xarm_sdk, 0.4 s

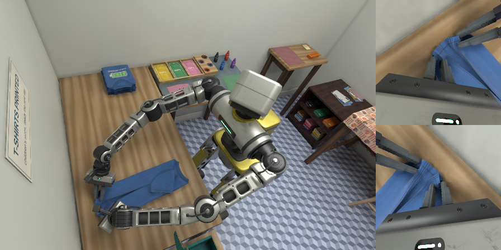R 662 -65 20, 34 46 -82, 81 -59 1, 15. L 662 22 20, 32 -48 -82, -83 -56 0, 15. Base. Camera 609 357 1028, -40 -48 -78, -87 48 15
right.set_servo_cartesian([662.3, -65.3, 19.8, 179.4, -35.2, 54.4])
right.set_gripper_position(118)
left.set_servo_cartesian([661.6, 21.9, 20.1, 179.9, -35.1, -55.9])
left.set_gripper_position(115)
base.move(0.0, 0.0, 0.0)

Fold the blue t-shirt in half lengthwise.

right.set_servo_cartesian([658.1, -62.7, 15.9, 180.1, -35.1, 54.0])
right.set_gripper_position(80)
left.set_servo_cartesian([657.7, 20.4, 18.0, 179.9, -35.1, -55.9])
left.set_gripper_position(84)
